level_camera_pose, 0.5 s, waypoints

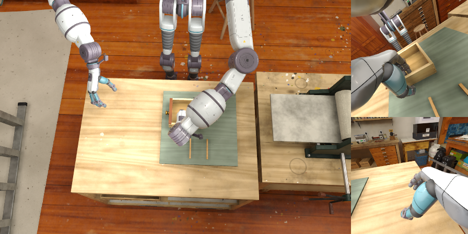R -380 1515 680, 49 83 -28, -51 1 -86, 82, tips 21 6 153, 30 109 155, 6 109 155. L 22 1586 544, 1 100 2, -2 2 -100, 44, tips 21 -26 153, 29 -90 154, 6 -91 154. Base. Camera 1636, -2 94 35, 100 2 0
R405879420549583472449501414082t500500500i500500500m500500500 L505897386501600502498502400044t500500500i500500500m500500500 B500500500

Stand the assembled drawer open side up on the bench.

R405879420549583472449501414083t500499499i500501499 L505888386501600502498502400045
